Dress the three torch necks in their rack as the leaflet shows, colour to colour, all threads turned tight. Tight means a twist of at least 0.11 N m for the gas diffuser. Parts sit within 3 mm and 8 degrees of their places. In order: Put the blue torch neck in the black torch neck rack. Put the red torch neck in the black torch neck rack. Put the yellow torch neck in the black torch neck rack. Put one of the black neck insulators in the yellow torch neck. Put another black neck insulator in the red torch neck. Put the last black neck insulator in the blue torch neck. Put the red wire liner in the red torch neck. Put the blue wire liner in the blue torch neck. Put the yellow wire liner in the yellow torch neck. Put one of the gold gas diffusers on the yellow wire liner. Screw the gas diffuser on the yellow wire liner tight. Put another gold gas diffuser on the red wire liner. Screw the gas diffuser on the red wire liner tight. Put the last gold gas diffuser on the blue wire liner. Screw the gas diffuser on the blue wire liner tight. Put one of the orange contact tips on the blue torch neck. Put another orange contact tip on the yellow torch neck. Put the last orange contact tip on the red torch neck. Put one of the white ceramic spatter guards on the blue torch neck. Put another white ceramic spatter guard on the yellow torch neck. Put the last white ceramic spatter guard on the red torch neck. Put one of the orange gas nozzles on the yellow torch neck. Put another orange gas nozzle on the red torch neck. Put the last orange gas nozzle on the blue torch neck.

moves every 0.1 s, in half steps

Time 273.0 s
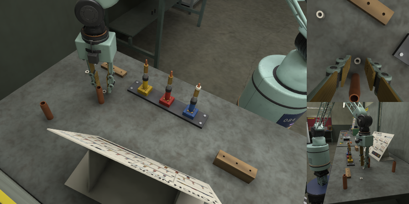C550 R458664407500600500599500487038e547502413

R499532501500500500462
R499530501
hold
hold
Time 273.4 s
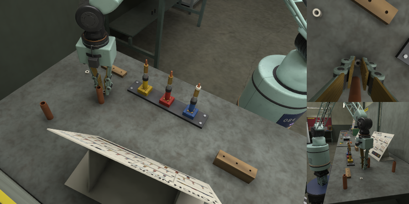C550 R458669407500600500599500487016e545505413

hold
hold
hold
R500488500
R501474501
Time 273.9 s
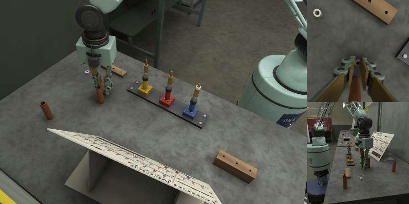C550 R458667407500600500599500487016e545504413

R501468501
R500470500
R499474499
R499474499
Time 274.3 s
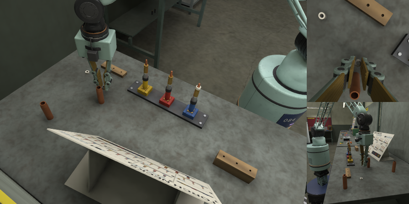C550 R458661407500600500599500487016e548501413

R499482499
hold
hold
hold
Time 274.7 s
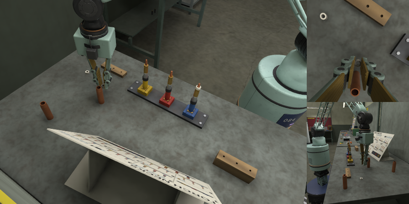C550 R458660407500600500599500487016e549500413

R523476501
R545452503
R566424503
R572416503
